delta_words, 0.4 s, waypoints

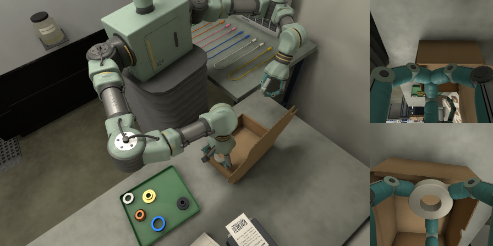R 49 764 393, 0 100 0, -33 0 94, 46, tips 0 -32 137, 26 15 133, -26 16 133. L 255 720 640, -34 88 -33, 92 23 -33, 0, tips 0 7 132, 6 -3 133, -5 -3 133. Base. Camera 869, -9 80 59, 99 12 0

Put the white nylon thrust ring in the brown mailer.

R right 42 up 9 away 12 cw 7 close 15t500524487i473486482m525482483 L right 0 tipaway 0t500491493i487507489m514508489 B500500500
